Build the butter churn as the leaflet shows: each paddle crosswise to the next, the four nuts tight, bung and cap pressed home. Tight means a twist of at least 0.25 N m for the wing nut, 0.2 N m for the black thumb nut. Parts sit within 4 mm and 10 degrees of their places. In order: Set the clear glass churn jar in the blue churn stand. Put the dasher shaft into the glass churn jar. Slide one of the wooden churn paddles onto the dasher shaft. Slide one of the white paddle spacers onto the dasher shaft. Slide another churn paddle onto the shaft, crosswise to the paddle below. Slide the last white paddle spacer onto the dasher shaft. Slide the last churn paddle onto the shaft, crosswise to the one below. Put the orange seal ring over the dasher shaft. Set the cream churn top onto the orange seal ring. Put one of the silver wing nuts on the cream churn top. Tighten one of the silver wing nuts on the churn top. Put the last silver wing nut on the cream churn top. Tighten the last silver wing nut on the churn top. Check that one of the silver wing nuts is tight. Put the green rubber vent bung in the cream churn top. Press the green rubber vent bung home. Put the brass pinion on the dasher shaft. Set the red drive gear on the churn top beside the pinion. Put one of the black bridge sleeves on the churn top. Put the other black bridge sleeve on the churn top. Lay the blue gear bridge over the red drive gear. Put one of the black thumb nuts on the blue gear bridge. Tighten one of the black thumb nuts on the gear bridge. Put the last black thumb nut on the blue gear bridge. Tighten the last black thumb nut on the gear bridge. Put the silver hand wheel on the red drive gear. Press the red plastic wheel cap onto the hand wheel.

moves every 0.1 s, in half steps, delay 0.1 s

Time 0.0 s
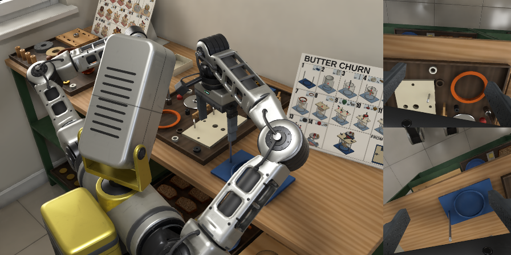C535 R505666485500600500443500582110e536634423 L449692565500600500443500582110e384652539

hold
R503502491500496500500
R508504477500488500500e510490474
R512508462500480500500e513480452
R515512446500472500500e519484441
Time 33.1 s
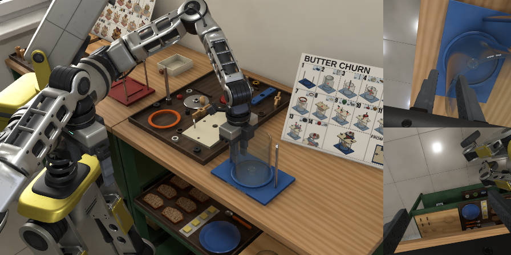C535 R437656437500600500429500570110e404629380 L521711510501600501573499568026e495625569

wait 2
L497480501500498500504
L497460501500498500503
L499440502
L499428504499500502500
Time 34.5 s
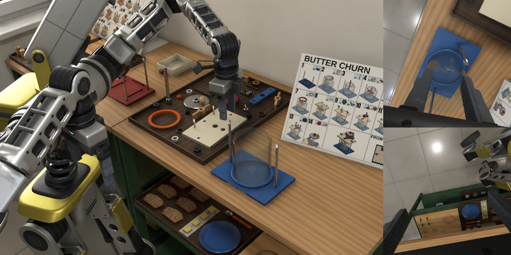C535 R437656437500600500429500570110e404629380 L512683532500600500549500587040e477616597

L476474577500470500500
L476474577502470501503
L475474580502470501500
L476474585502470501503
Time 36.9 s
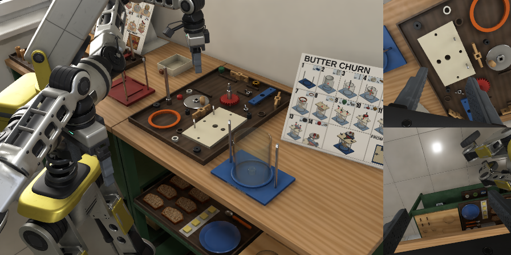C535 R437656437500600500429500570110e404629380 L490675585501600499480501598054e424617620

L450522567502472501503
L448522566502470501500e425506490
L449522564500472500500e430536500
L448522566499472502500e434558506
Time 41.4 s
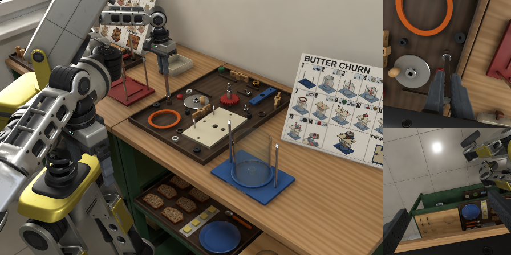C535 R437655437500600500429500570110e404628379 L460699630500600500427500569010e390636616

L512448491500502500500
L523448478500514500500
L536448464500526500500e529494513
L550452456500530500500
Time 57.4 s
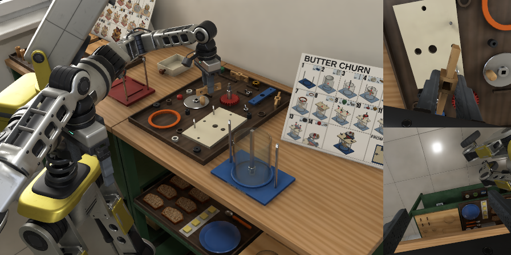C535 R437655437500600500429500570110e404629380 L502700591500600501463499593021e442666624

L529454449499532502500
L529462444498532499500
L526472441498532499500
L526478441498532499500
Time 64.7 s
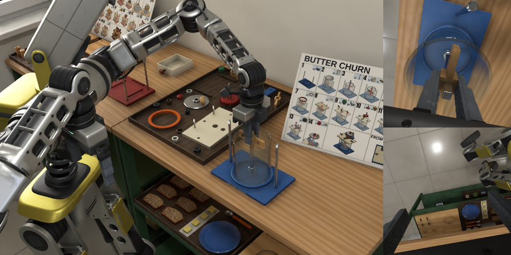C535 R437656437500600500429500570110e404629380 L530704520500600500572500570021e493627577

L502510501
L500510500
L500510500
L500510500
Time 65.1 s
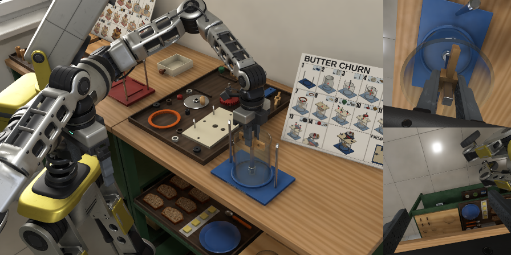C535 R437656437500600500429500570110e404629380 L531706520500600500572500570021e493627577

L500510500
L500508500
L500510500
L500512500
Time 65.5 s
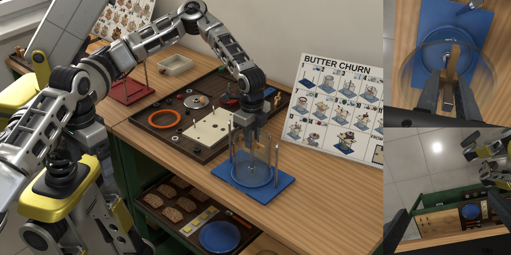C535 R437655437500600500429500570110e404629380 L531708520500600500572500570021e494628577

L500512500
L500510500
L498508499
L497510501
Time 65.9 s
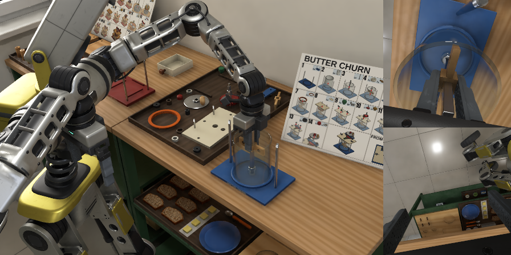C535 R437655437500600500429500570110e404629380 L531711520500600500572500570021e494629576

L499512502
L500510500
L500506500
hold
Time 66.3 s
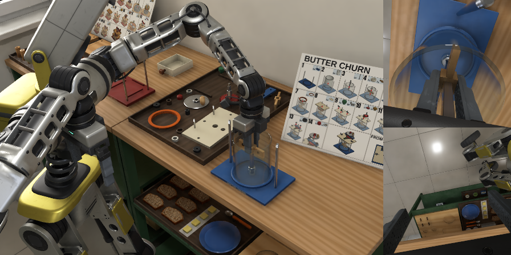C535 R437656437500600500429500570110e404629380 L530713520500600500572500570021e494630576

hold
hold
L500500500500500500514
L500500500500500500512
hold
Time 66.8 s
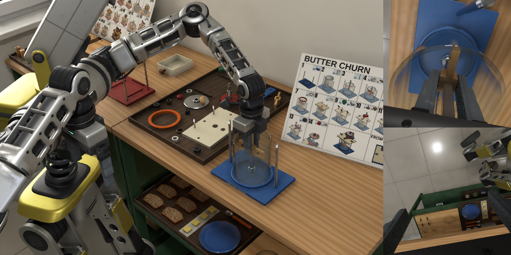C535 R437656437500600500429500570110e404629380 L530713520500600500572500570034e494630576

hold
hold
hold
hold
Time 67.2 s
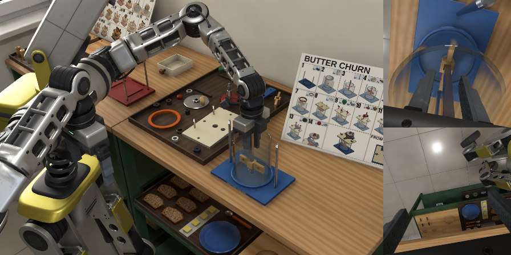C535 R437656437500600500429500570110e404629380 L530713520500600500572500570033e494630576

hold
hold
hold
hold
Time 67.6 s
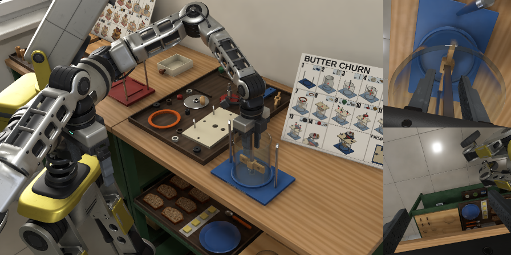C535 R437656437500600500429500570110e404629380 L530713520500600500572500570033e494630576

hold
L500482500
L500462500500500500505
L503440499
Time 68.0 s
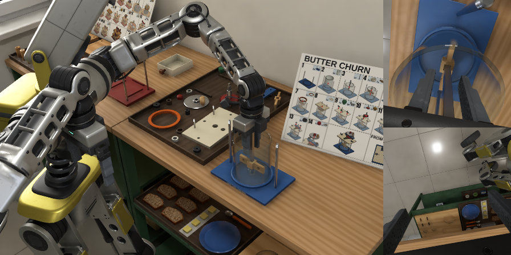C535 R437656437500600500429500570110e404629380 L530710520500600500572500570033e494628577

L504424501
L498420510
L491426520502498501500
L483440536502486501500
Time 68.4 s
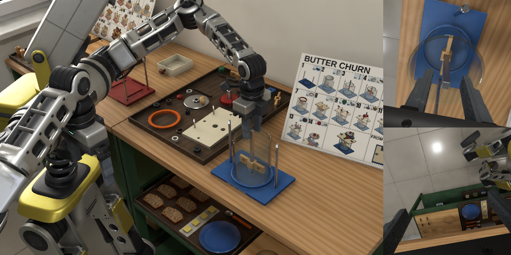C535 R437656437500600500429500570110e404629380 L530694522500600500572500570038e490621580

L475456552500474500503
L470468566500468500500
L464476574499468502495
L464478576499468502500
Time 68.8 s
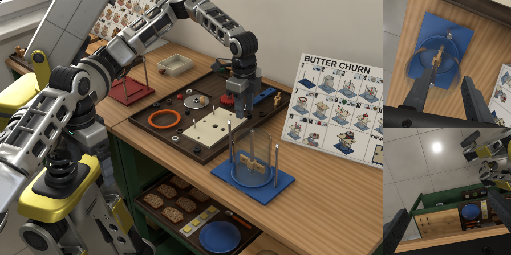C535 R437656437500600500429500570110e404629380 L524684534500600500556500583041e481620594

L464478576502468501500
L464478576502468501500
L464478576502466501500
L466480577502466501500e454552558
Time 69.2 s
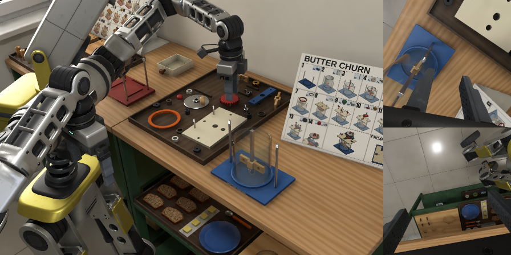C535 R437656437500600500429500570110e404629380 L516679551500600500534500594036e469626609

L466482577502468501500
L469492578501470503500
L471504579501470503500
L473516580502472501500
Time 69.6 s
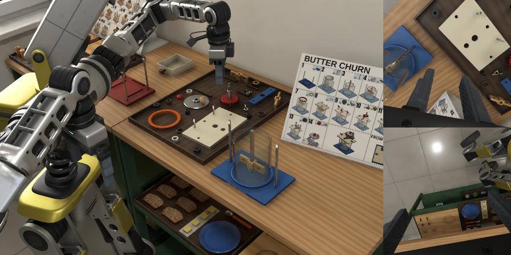C535 R437656437500600500429500570110e404629380 L509677568500600500511500599036e459642620

L474522578502476501500
L479522563502480501500e465568513
L484518550502484501500e464530512
L484516543502486501500e464514510
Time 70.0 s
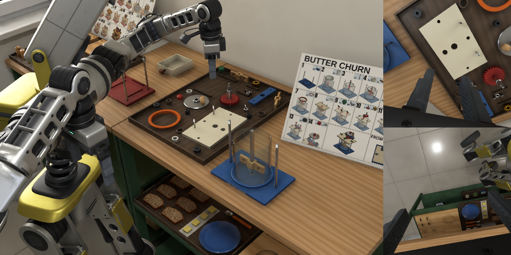C535 R437655437500600500429500570110e404629380 L504681583500600499493501600036e451657623

L486516544502486501500e464514510
L481522557500482500500e454520511
L477530570500478500500
L470532576502476501500e438530505
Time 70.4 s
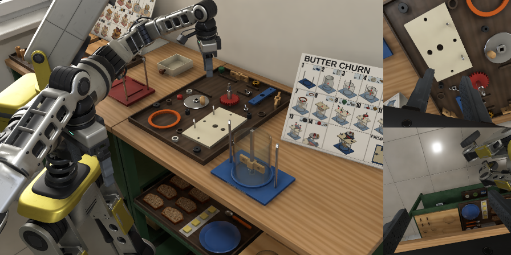C535 R437656437500600500429500570110e404629380 L500686595500600500480500598036e441663626

L468532578502474501500
L468530578500474500500e441524500
L470528576500476500500
L474528578502476501500
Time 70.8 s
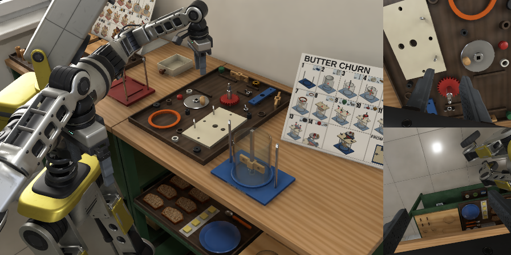C535 R437656437500600500429500570110e404629379 L493693612500600499462500592036e428668625

L474530578502474501500
L473530575500474500500
L471532573500476500500
L475534563502480501500
